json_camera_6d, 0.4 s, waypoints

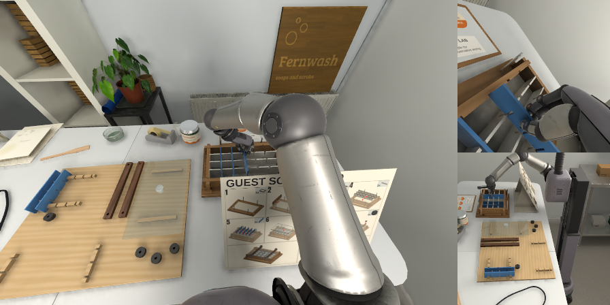R 63 -2 621, 7 69 72, 100 -10 0, 0, tips 13 34 104, 20 45 105, 5 45 105, -8 36 47. Base. Head -6 49. Camera 563, 0 -66 -75
{"arm": {"position": [0.063, -0.002, 0.621], "rotation": [-0.071, -0.714, 0.696, 0.995, -0.099, 0.001], "gripper": 0.000, "thumb": [0.013, 0.034, 0.104], "index": [0.020, 0.045, 0.105], "middle": [0.005, 0.045, 0.105], "ring": [-0.008, 0.036, 0.047]}, "base": [0.000, 0.000, 0.000], "head": [-0.098, 0.850]}

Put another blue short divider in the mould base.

{"arm": {"position": [0.063, 0.001, 0.623], "rotation": [-0.072, -0.737, 0.672, 0.995, -0.098, -0.001], "gripper": 0.000, "thumb": [0.015, 0.047, 0.099], "index": [0.019, 0.039, 0.102], "middle": [0.005, 0.039, 0.101], "ring": [-0.008, 0.036, 0.047]}, "base": [0.000, 0.000, 0.000], "head": [-0.098, 0.849]}
